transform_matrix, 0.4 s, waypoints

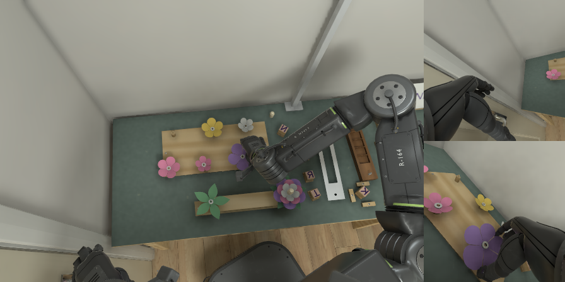R 466 -133 60, 0 0 -100, 97 -26 0, 42, tips 13 2 104, 13 77 105, 5 37 58, -8 34 52, -18 33 47. L 328 268 388, 0 0 -100, -94 -34 0, 81, tips 13 10 103, 18 -89 104, 3 -90 105, -11 -90 102, -24 -88 86. Base. Camera 246 120 979, 32 -19 -93, -51 -86 0
right matrix: 0.255 0.967 -0.002 0.466 0.967 -0.255 0.000 -0.133 -0.001 -0.002 -1.000 0.060; gripper: 0.042; thumb: 0.013 0.002 0.104; index: 0.013 0.077 0.105; middle: 0.005 0.037 0.058; ring: -0.008 0.034 0.052; little: -0.018 0.033 0.047
left matrix: 0.342 -0.940 -0.002 0.328 -0.940 -0.342 0.001 0.268 -0.002 0.001 -1.000 0.388; gripper: 0.081; thumb: 0.013 0.010 0.103; index: 0.018 -0.089 0.104; middle: 0.003 -0.090 0.105; ring: -0.011 -0.090 0.102; little: -0.024 -0.088 0.086
base: 0.000 0.000 0.000

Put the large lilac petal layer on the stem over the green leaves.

right matrix: 0.255 0.967 -0.003 0.466 0.967 -0.255 -0.002 -0.134 -0.002 -0.002 -1.000 0.071; gripper: 0.028; thumb: 0.013 0.006 0.104; index: 0.013 0.073 0.105; ring: -0.008 0.035 0.052
left matrix: 0.343 -0.940 -0.002 0.328 -0.940 -0.343 0.001 0.268 -0.001 0.001 -1.000 0.388
